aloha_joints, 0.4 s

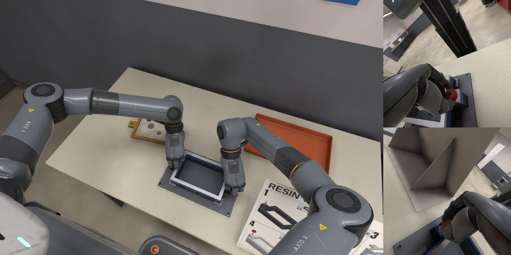R joints 71 49 -88 82 -82 102 18, 445 -180 940, 0 -1 -100, -88 -47 1, 13, tips 18 31 123, 24 57 123, 6 65 125, -13 42 57. L joints 71 48 -81 98 119 -76 -97, 447 60 941, 1 -2 -100, 89 46 0, 13, tips 14 -31 123, 25 -66 126, 6 -55 122, -13 -42 57. Torso joints 748. Base. Camera 156 -163 1699, 50 24 -83, 39 -92 -3
[1.242, 0.831, -1.418, 1.713, 2.080, -1.319, -1.696, 0.14, 0.014, -0.031, 0.123, 0.025, -0.066, 0.126, 0.006, -0.055, 0.122, -0.013, -0.042, 0.057, 1.236, 0.855, -1.537, 1.428, -1.431, 1.783, 0.320, 0.14, 0.018, 0.031, 0.123, 0.024, 0.057, 0.123, 0.006, 0.065, 0.125, -0.013, 0.042, 0.057, 0.748, 0.000, 0.000, 0.000]

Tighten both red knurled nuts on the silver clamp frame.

[1.350, 0.646, -1.522, 1.614, 1.992, -1.637, -2.205, 0.00, 0.021, -0.042, 0.121, 0.024, -0.054, 0.123, 0.006, -0.057, 0.123, -0.013, -0.042, 0.056, 1.108, 0.960, -1.433, 1.397, -1.178, 1.598, 0.812, 0.00, 0.017, 0.049, 0.117, 0.025, 0.052, 0.121, 0.006, 0.049, 0.119, -0.013, 0.042, 0.057, 0.747, 0.000, 0.000, 0.001]
